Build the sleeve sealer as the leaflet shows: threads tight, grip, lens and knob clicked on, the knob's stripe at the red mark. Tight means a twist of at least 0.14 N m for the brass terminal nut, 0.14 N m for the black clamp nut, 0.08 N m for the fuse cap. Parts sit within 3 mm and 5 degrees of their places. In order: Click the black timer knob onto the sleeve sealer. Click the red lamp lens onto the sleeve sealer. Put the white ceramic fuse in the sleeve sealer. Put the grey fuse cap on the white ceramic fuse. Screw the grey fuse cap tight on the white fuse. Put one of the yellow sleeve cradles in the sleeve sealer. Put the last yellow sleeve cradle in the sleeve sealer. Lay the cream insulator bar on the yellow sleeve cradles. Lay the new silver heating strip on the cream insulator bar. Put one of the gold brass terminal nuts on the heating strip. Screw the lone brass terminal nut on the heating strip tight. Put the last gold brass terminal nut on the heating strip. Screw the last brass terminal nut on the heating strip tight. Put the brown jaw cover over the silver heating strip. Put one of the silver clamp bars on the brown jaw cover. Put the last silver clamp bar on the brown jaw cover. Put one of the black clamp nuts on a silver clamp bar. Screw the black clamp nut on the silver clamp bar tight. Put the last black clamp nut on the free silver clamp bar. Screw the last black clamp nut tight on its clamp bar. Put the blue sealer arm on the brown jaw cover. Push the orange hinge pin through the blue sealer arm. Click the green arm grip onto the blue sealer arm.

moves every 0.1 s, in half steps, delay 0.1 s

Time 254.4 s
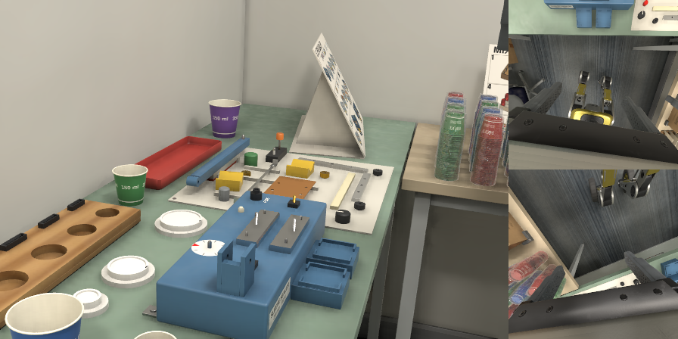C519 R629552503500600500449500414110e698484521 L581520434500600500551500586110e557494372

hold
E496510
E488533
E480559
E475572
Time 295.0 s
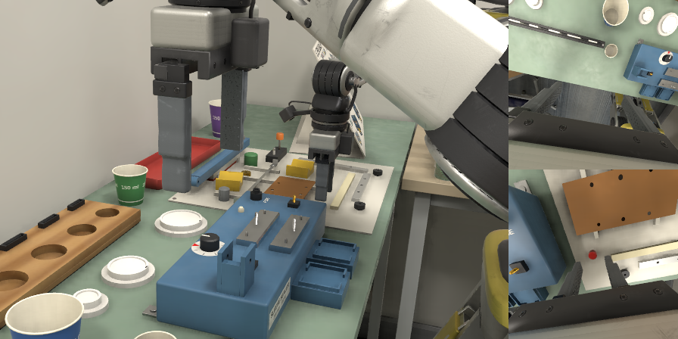C519 R537600509500600500531500595042e579538566 L493541369500600500531500595110e537518322

R498526501
R498530501
R498530501e497506499
R500526500
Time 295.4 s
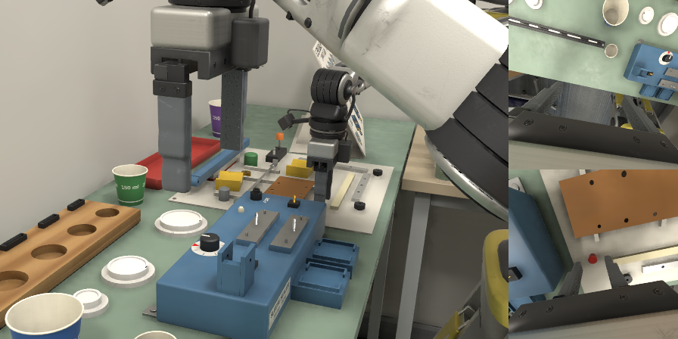C519 R537605509500600500531500595042e579540566 L493541369500600500531500595110e537518322

R498520501
R497514499
R497508499
hold
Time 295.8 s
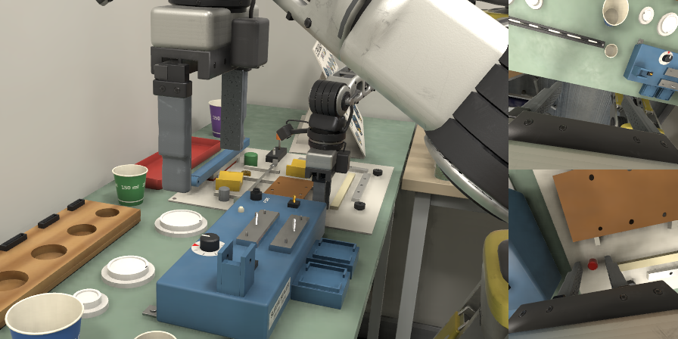C519 R536609509500600500531500595042e578541566 L493541369500600500531500595110e537519322

hold
hold
R501500502500500500460
R501500502500500500460
R500500500500500500467
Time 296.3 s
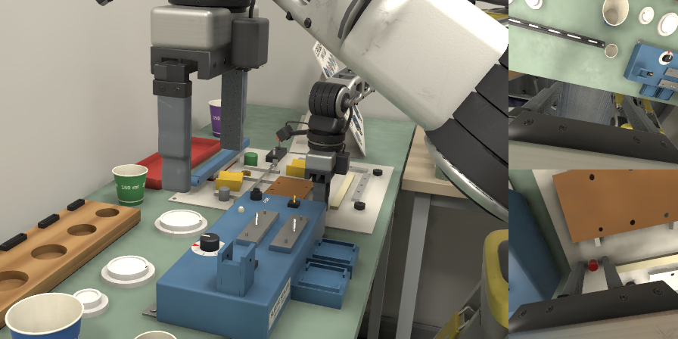C519 R536610509500600500531500595017e579541566 L493541369500600500531500595110e537519322

hold
hold
hold
R501478502
R501456502
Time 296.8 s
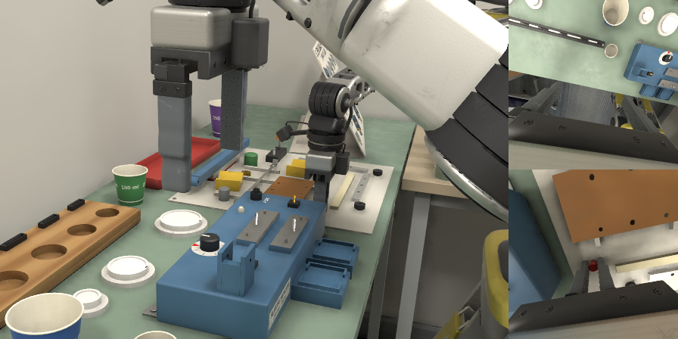C519 R536608509500600500531500595017e579540566 L493541369500600500531500595110e537519322

R501436502
R498426501
R495420498
R488424490
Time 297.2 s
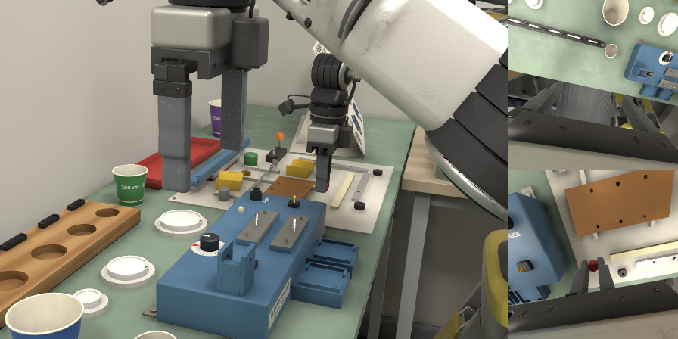C519 R536593509500600500531500595017e579535567 L493541369500600500531500595110e537519322

R469446471e452476487
R451470454e424486472
R440490446
R438498447
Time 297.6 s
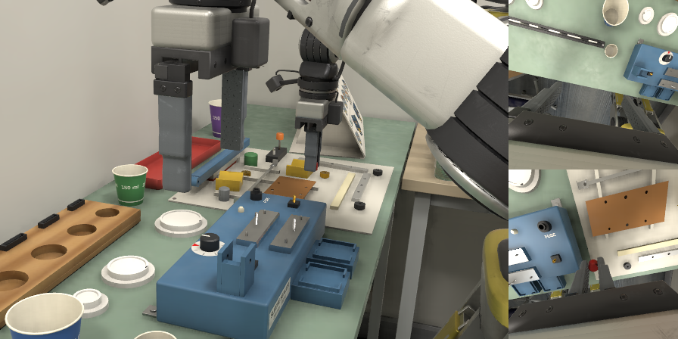C519 R529585502500600500531500595017e570531564 L493541369500600500531500595110e537518322

R437498445
R437500445
R435500446
R436500448
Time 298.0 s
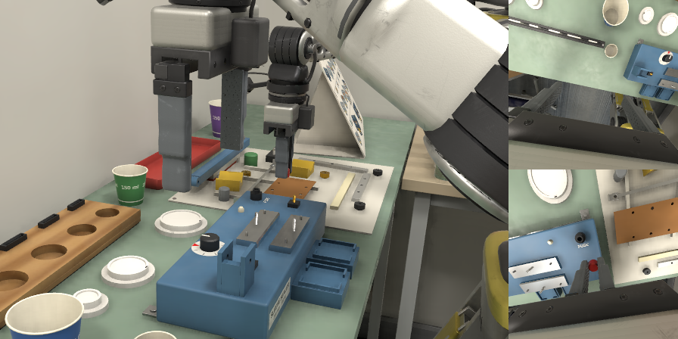C519 R513585489501600500531499595017e550532551 L493541369500600500531500595110e537519322

R438500447
R441502448
R452514455
R465526469
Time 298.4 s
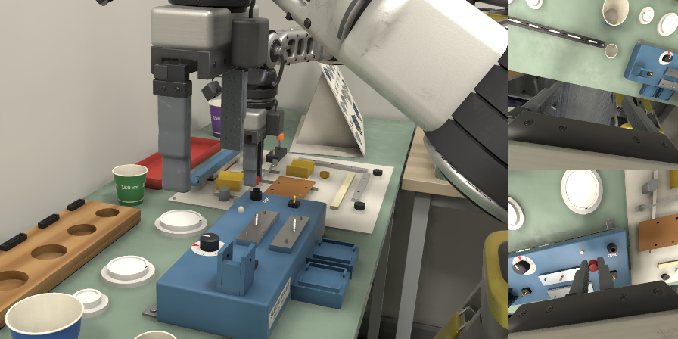C519 R501586479501600500531499595017e540533539 L493541369500600500531500595110e537519322

R483534484
R495532496
R500520500
hold
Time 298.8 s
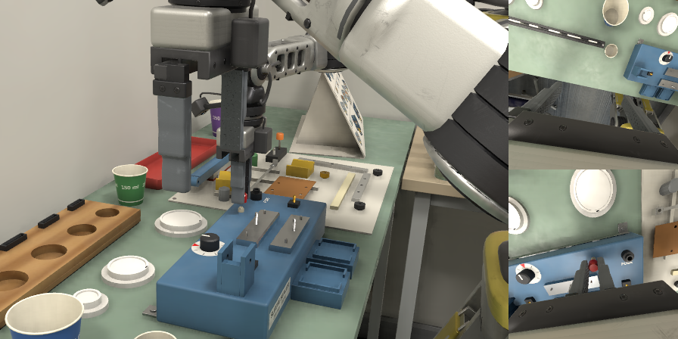C519 R499592477500600500531500595017e538536537 L493541369500600500531500595110e537519322

R501500502
hold
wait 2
R500502500
R500504500
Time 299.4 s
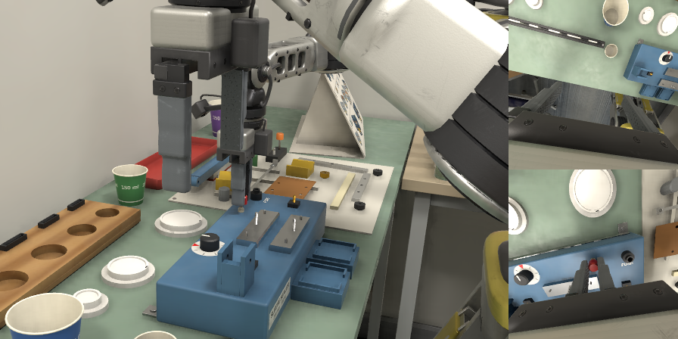C519 R499592477500600500531500595017e539536537 L493541369500600500531500595110e537519322

R501506502
R501506502
R500506500
R500504500
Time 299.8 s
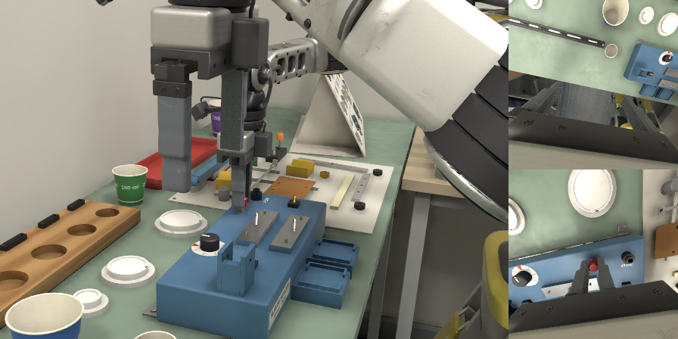C519 R499593477500600500531500595017e539537537 L493541369500600500531500595110e537519322

R500504500
R500506500
R500506500
R499504498
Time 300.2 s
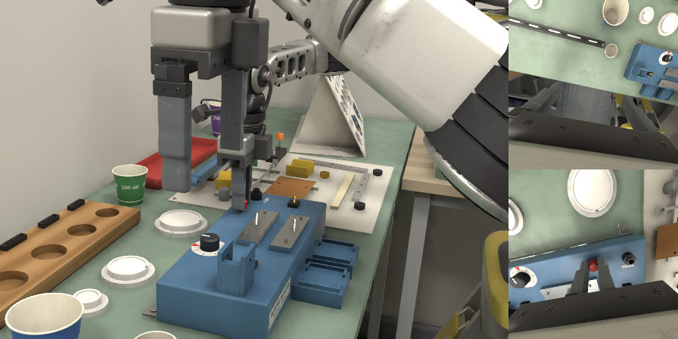C519 R499594477500600500531500595017e539537537 L493541369500600500531500595110e537519322

R499506498
R500506500
R500506500
R500506500
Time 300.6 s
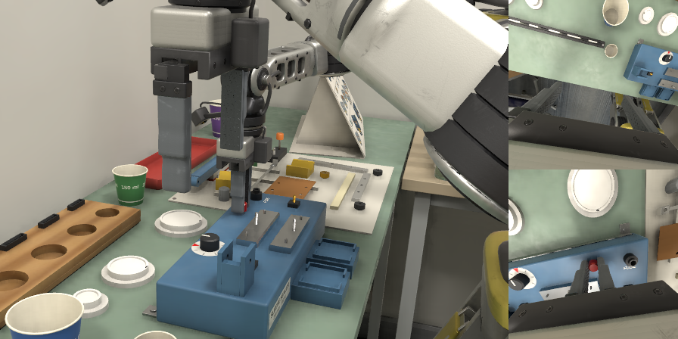C519 R499595477500600500531500595017e539538537 L493541369500600500531500595110e537519322

R500506500
R501506502
R501506502
R501506502500502500500
hold
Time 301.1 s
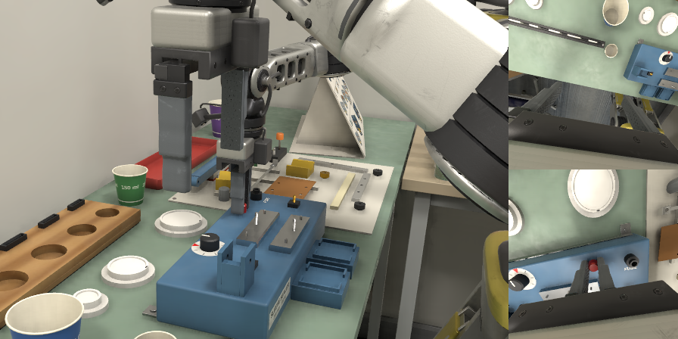C519 R499596477500600500531500595017e539538537 L493541369500600500531500595110e537519322

hold
R501504502
R501500502
R501498502
R501496502
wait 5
R500500500
hold
hold
hold
R500500500500500500515
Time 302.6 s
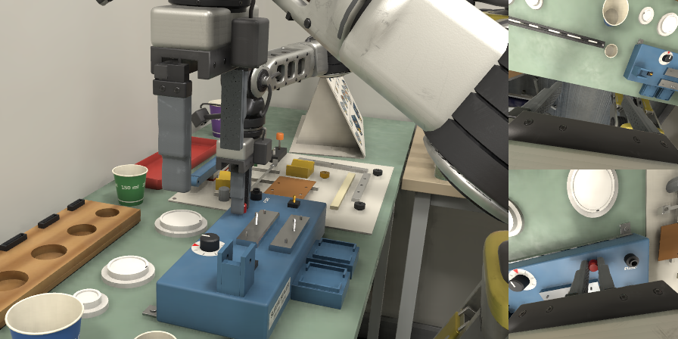C519 R499596477500600500531500595017e539538537 L493541369500600500531500595110e537519322

hold
hold
hold
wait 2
R503476501
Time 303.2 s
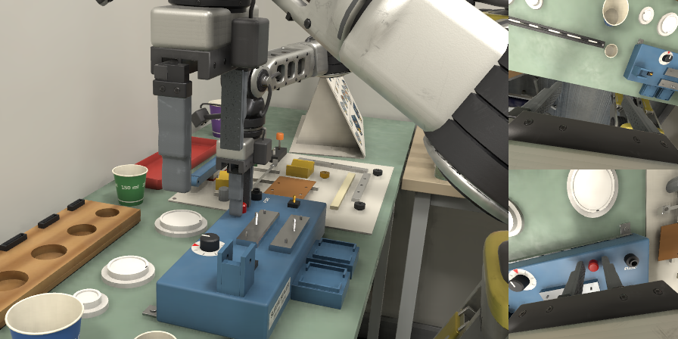C519 R499596477500600500531500595032e539538537 L493541369500600500531500595110e537519322

R504450503
R502434517
R503436537
R508458562
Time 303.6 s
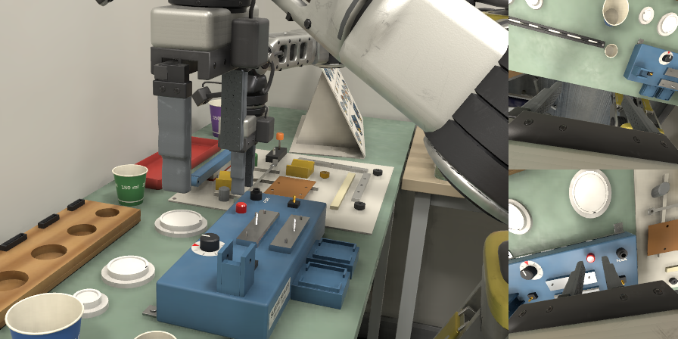C519 R499585479500600500531500595032e539534538 L493541369500600500531500595110e537519322

R511486580
R514500590
R515502592
R516502591
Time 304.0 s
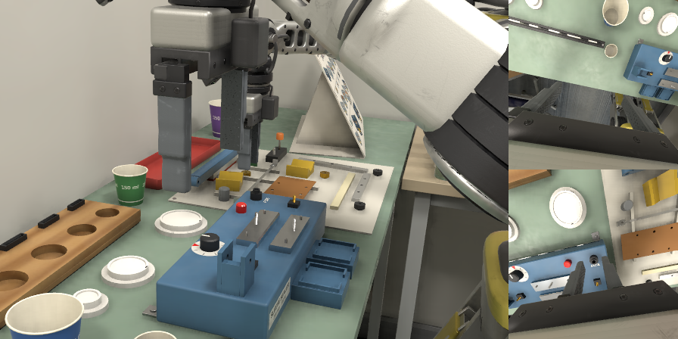C519 R502582499500600500531500595032e551531552 L493541369500600500531500595110e537519322

R515500592
R514498590
R512498591
R512498591
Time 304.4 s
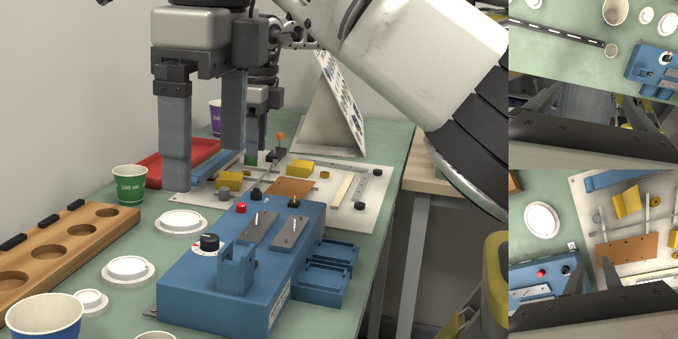C519 R505582515500600500531500595032e560531559 L493541369500600500531500595110e537519322

R513498588
R514498590
R515498592
R514500590
